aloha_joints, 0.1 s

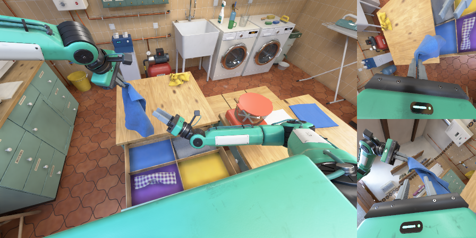R joints 41 46 -82 117 82 39 -3, 523 -43 1164, 61 69 38, 76 -39 -52, 40. L joints 125 30 -120 110 93 -51 -39, 610 66 1274, 41 -22 -89, -78 42 -47, 5. Torso joints 819. Base. Camera 128 -22 1604, 60 -17 -78, -28 -96 0
[2.173, 0.515, -2.095, 1.912, 1.621, -0.891, -0.683, 0.04, 0.715, 0.810, -1.429, 2.035, 1.433, 0.683, -0.053, 0.36, 0.819, 0.000, 0.000, 0.000]

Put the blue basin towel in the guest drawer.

[2.173, 0.515, -2.094, 1.911, 1.624, -0.893, -0.684, 0.00, 0.648, 0.754, -1.396, 2.037, 1.447, 0.794, -0.040, 0.36, 0.819, 0.000, 0.000, 0.000]
